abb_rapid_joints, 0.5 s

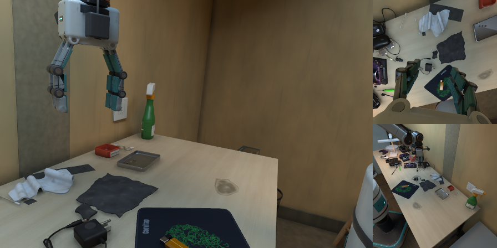R joints -45 26 134 0 90 31, 423 396 223, 0 0 -100, 25 -97 0, 80. Torso joints 112. Camera -51 430 296, 88 -43 -21, -42 -90 10
MoveAbsJ [-45.2,25.5,134.2,-0.1,89.9,31.0], vmax, fine, tool0;
g_MoveTo 79.8;
Set_torso [111.5];

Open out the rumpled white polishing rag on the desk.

MoveAbsJ [-41.1,37.5,135.9,0.2,89.9,6.7], vmax, fine, tool0;
